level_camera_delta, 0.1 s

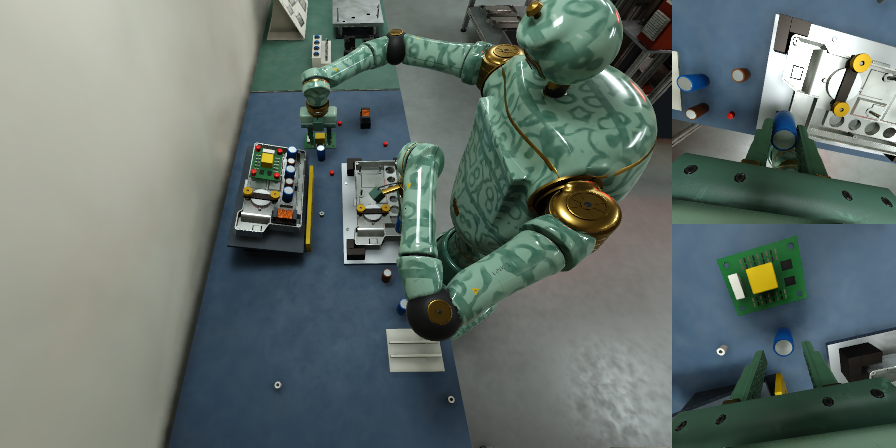R -62 736 818, 1 100 0, 100 -1 -1, 46. L 162 670 444, 0 100 -1, -1 1 100, 28. Base. Camera 819, -1 84 55, 100 1 0

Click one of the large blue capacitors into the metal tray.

R500500500500500500500 L506500552501500500490 B500500500
